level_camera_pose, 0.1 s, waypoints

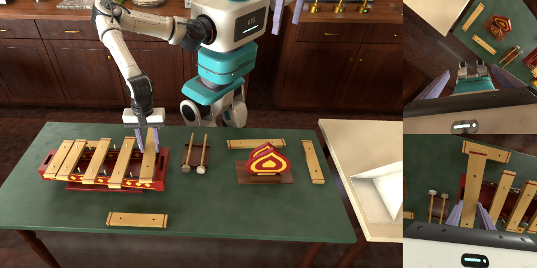R -181 705 691, 1 100 0, -100 1 -2, 41. L 312 391 1017, 0 100 0, -70 0 -72, 128. Base. Camera 871, 0 68 74, 100 0 0
R455676423501600500400501498041 L578598504500600500430500428128 B500500500

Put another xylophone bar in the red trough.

R451680424500600500400500504001 B501500500
